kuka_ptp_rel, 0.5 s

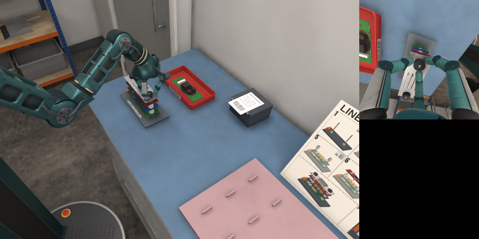R joints -47 24 95 -16 -83 -159, 431 331 128, 0 0 -100, -93 -38 0, 32, tips 0 -23 153, 21 12 152, -22 13 152. Torso joints 782. Base. Camera 544 -406 790, 0 67 -74, 100 -1 -1

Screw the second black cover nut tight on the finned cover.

PTP_REL {A1 -0.01, A2 -0.09, A3 0.22, A4 -0.01, A5 -0.09, A6 -0.02}
GRIP(5.5)
SET_thumb({thumb_x 0.0, thumb_y 17.8, thumb_z -10.1})
SET_index({index_x -21.4, index_y -12.7, index_z -14.1})
SET_middle({middle_x 20.7, middle_y -12.5, middle_z -14.0})
